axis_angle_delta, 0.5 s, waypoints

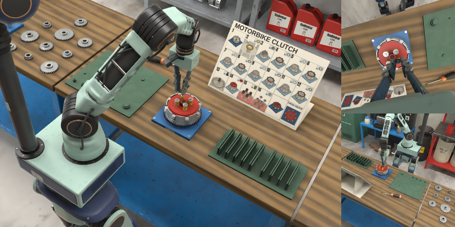R 476 -80 1030, 0 1 -100, -3 100 1, 18. Base. Camera -550 -662 2113, 59 36 -72, 56 -83 5

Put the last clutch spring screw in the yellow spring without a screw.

position: 0.1 -0.3 -1.4; rotation: -0.95 -0.29 0.15 0.4; gripper: 0.1
